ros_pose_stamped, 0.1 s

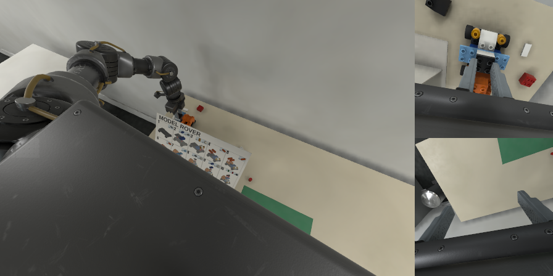R 356 -479 549, 0 0 -100, 0 100 0, 110. L 479 453 96, 0 0 -100, 99 12 0, 24. Base. Head 32 62. Camera 103 33 831, 40 25 -88, 53 -85 0
right_pose: {position: {x: 0.3557, y: -0.4791, z: 0.5487}, orientation: {x: 0.000, y: 1.000, z: 0.002, w: 0.000}}
right_gripper: {position: 0.1100}
left_pose: {position: {x: 0.4794, y: 0.4533, z: 0.0961}, orientation: {x: 0.662, y: 0.750, z: 0.001, w: 0.001}}
left_gripper: {position: 0.0244}
base: {forward: 0.0000, left: 0.0000, turn_left: 0.000}
head: {pan: 0.557, tilt: 1.080}

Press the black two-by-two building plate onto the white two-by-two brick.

right_pose: {position: {x: 0.3571, y: -0.4779, z: 0.5493}, orientation: {x: 0.000, y: 1.000, z: 0.001, w: 0.000}}
left_pose: {position: {x: 0.4795, y: 0.4533, z: 0.0940}, orientation: {x: 0.662, y: 0.750, z: 0.001, w: 0.001}}
left_gripper: {position: 0.0103}
base: {forward: -0.0001, left: 0.0001, turn_left: 0.000}
